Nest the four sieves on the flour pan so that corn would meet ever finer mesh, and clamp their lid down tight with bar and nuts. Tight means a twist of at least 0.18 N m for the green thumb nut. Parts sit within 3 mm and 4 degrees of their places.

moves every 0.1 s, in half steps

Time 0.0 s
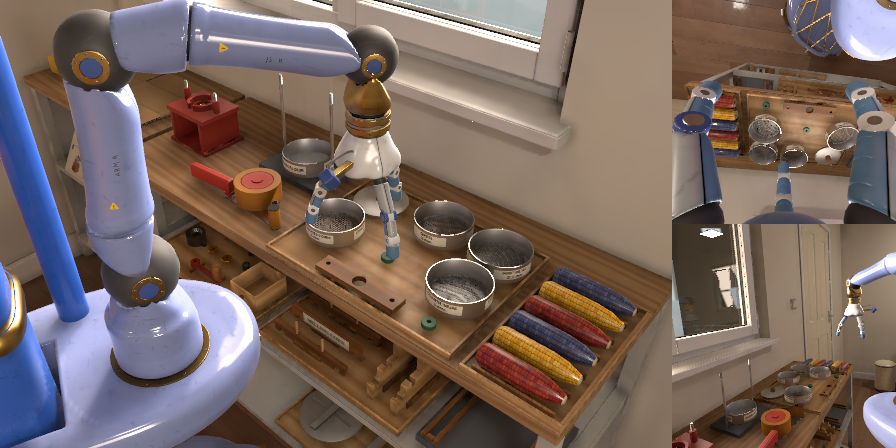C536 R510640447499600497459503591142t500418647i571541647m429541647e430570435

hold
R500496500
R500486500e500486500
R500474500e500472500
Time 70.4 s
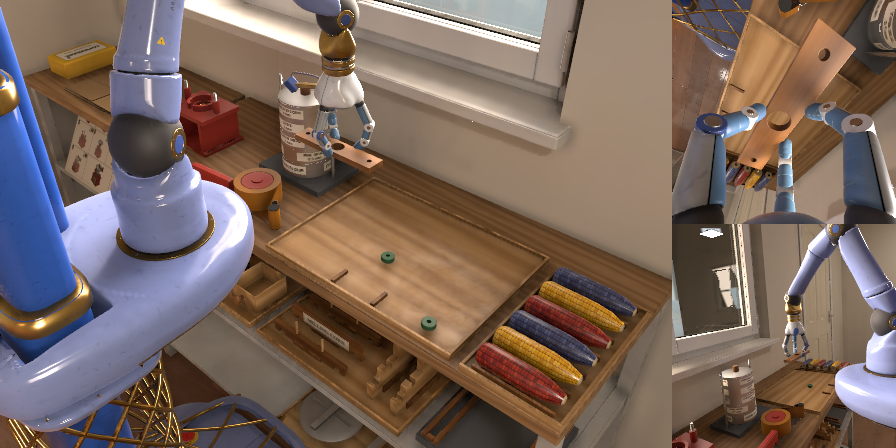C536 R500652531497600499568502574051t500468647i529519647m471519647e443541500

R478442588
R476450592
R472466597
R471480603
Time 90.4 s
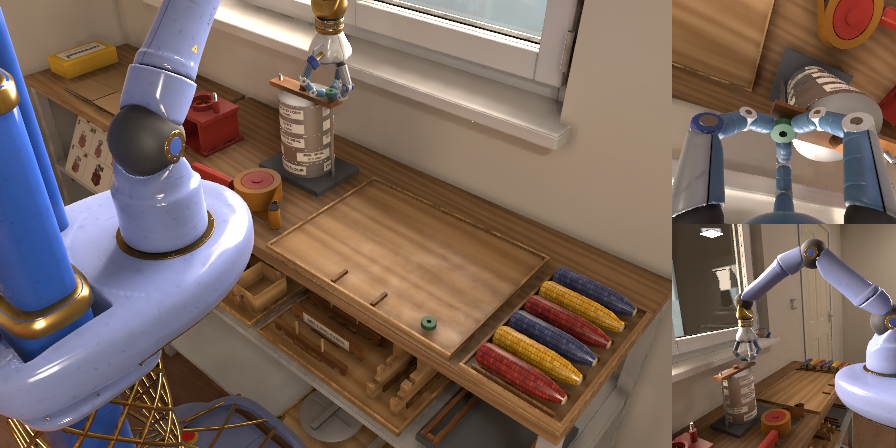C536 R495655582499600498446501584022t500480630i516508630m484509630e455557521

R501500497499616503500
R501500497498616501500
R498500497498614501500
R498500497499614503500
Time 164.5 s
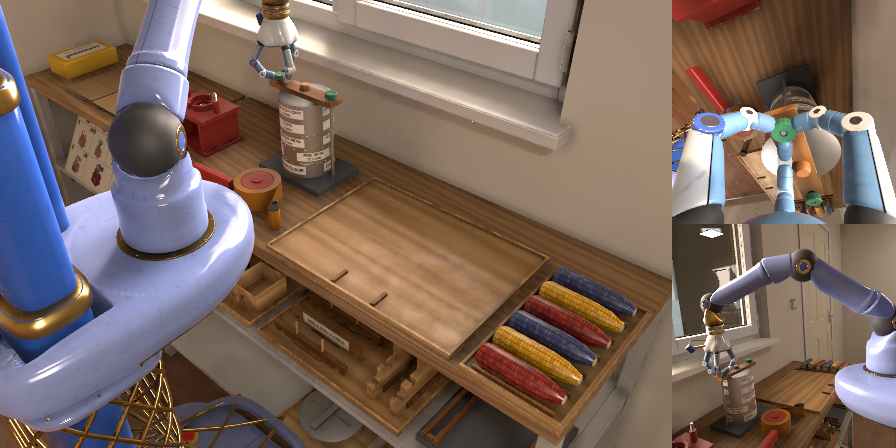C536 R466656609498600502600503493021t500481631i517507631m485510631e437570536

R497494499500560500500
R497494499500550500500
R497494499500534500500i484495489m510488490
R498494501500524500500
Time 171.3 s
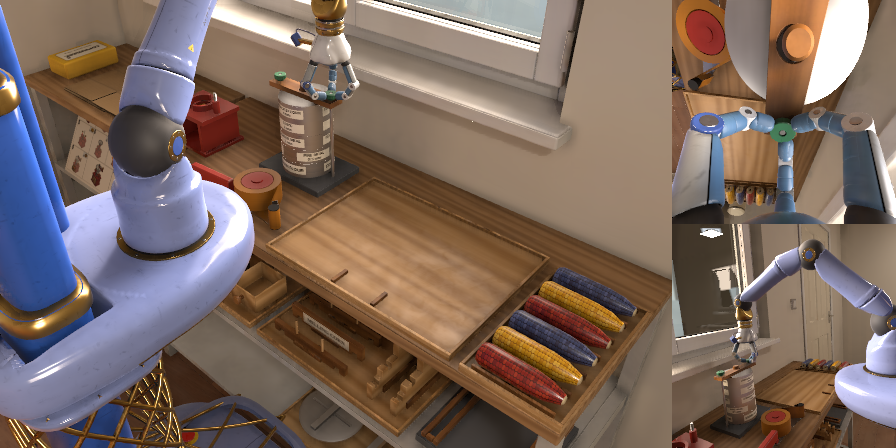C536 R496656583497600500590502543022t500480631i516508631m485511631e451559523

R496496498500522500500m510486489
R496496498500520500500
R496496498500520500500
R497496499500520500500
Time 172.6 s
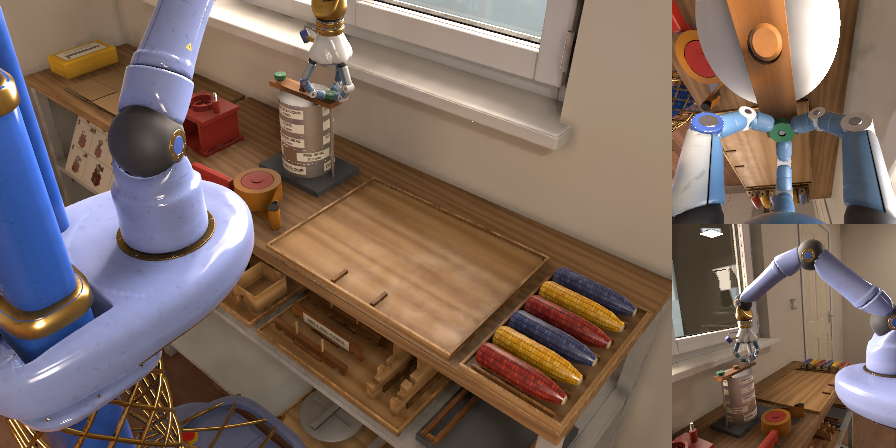C536 R496656583498600501599502516022t500479631i516508631m484509631e450559524

R497498499500506500500
R499498498500518500500
R499498498500522500500
R497498499500514500500
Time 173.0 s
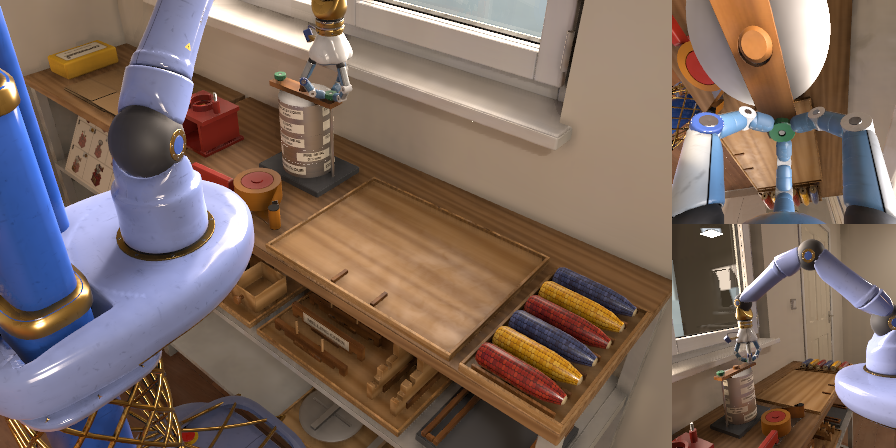C536 R496656583498600501600502504022t500479631i516508631m484509631e449559525

hold
hold
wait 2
R497498499500496500500t500506496i492497495m507491493
R497498499500490500500t500501499i498499499m501498499
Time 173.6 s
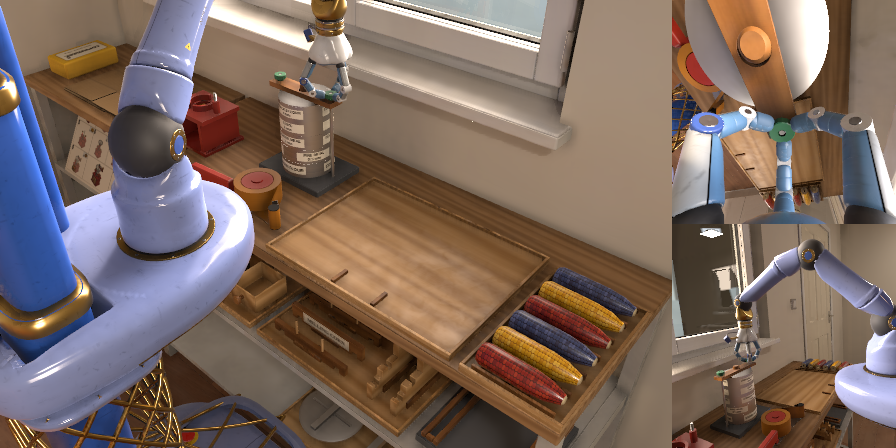C536 R496656583498600501600502504022t500479631i516508631m484509631e449559525

R497496499500484500500t500499500i501500500m499500500
R499490498500484500500t500498500i501500500m499501500
R499476498500490500500t500498500i502501500m499500500
R500462500t500497500m498501500
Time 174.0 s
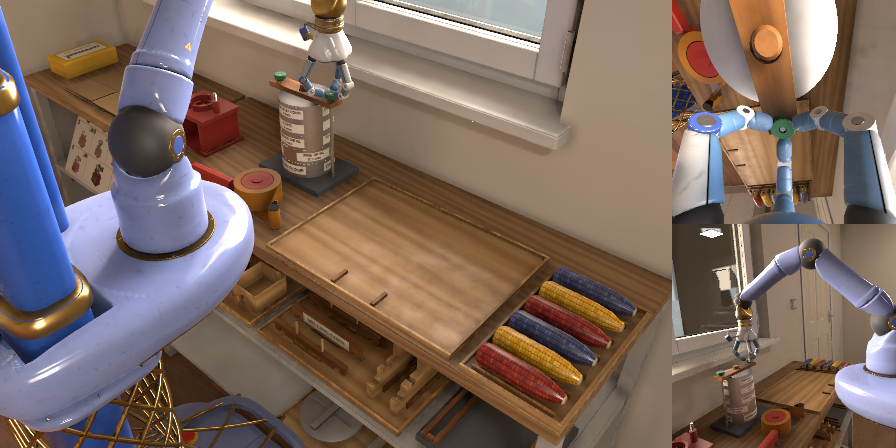C536 R496653583498600501599502515026t500477631i517509631m482510632e449558524

R500456500t500493500i507505500m493504500
R502460499t500492501i509506501m491505501
R502474499
Ri505503501
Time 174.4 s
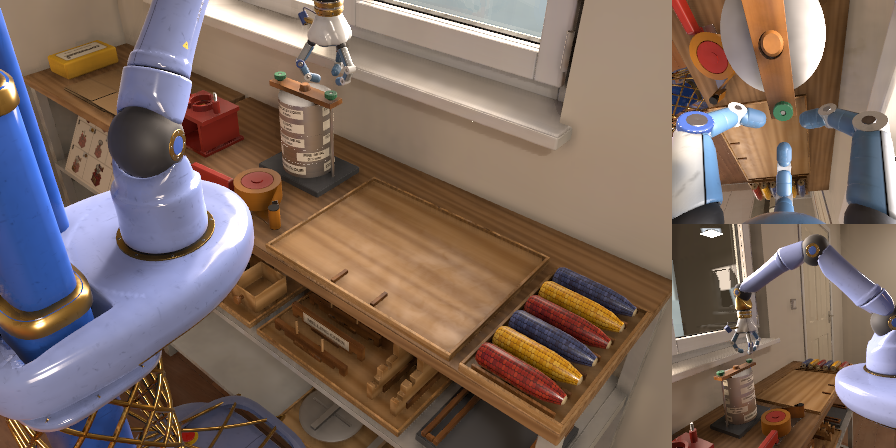C536 R496645582498600501599502516043t500469632i525514632m475515632e449556521

hold
Ri501501500
R499496498t500498502i503502503m497502503
R489480488t500495507i508505510m492505510
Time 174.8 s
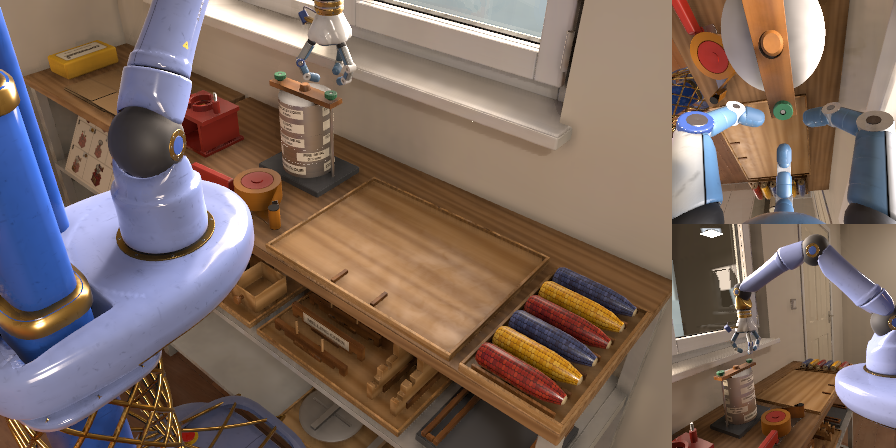C536 R496645582498600501599502515048t500468633i528515633m473516633e449556521

R479464476t500489513i509506512m491505512
R465454456t500485511i513508510m486508510
R453454442t500482506i515509505m485509505
R444462436t500483502i516510502m483509502
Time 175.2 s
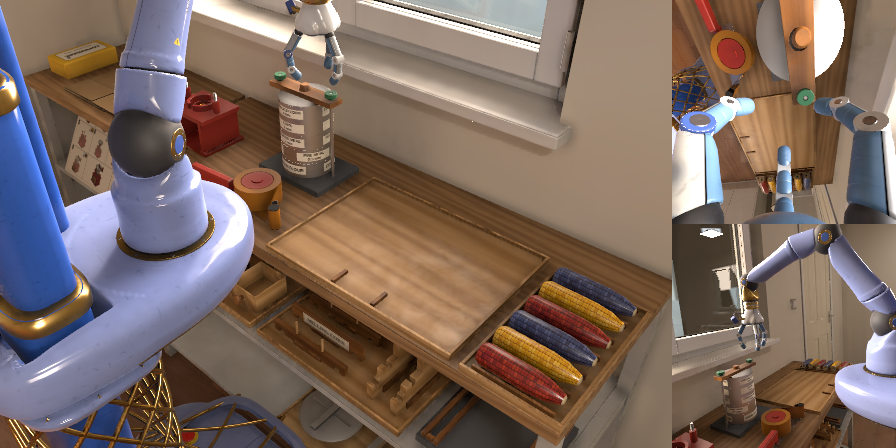C536 R489636574498600502599502515082t500452647i543524646m457525646e443547511

R442472438t500481500i516510500m484509500
R446478443t500481500i516509500m484509500
R450482449t500481500i516509500m484509500
R460484460t500486500i513507500m487508500
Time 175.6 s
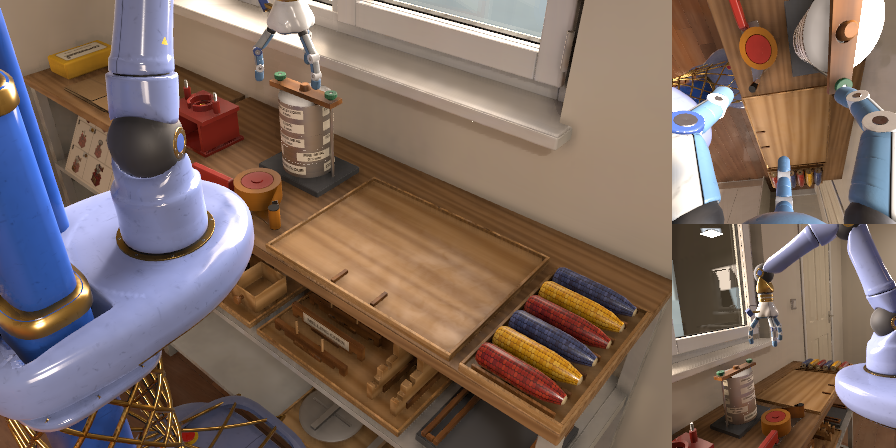C536 R478631562498600502599501516124t500430647i560535647m440535647e436538496

R471488469t500492500
R484494484t500496500m497502500
R495498496
hold
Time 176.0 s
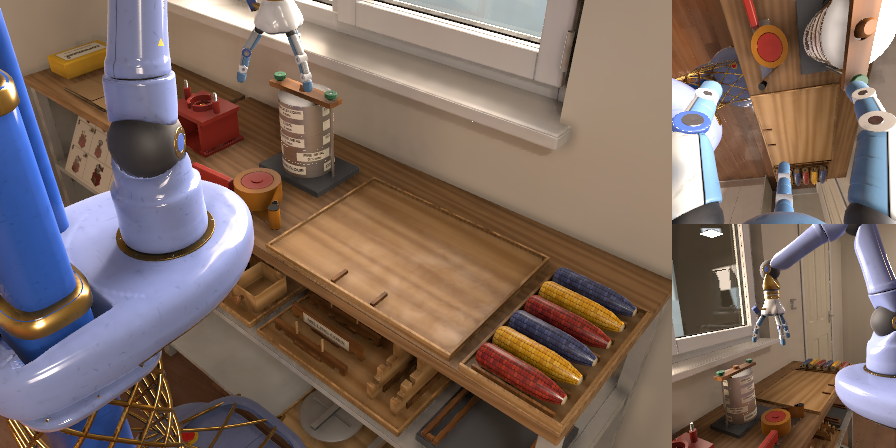C536 R473629557498600502599502516142t500418647i571541647m429541647e435537490

hold
hold
hold
hold
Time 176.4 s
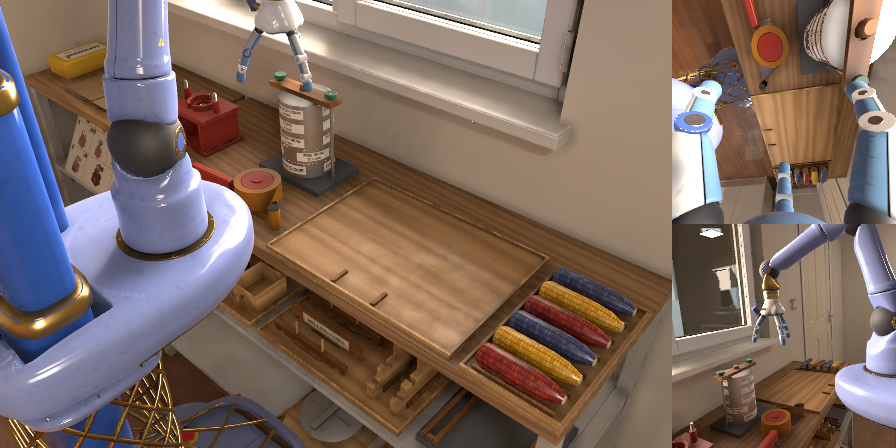C536 R473629557498600501599502515142t500418647i571541647m429541647e435537491

hold
hold
hold
hold
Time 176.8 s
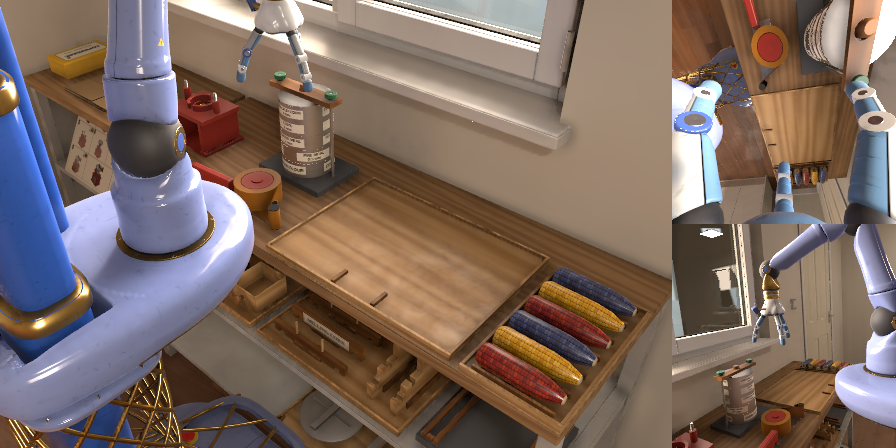C536 R473629557498600501599502515142t500418647i571541647m429541647e435537491

done
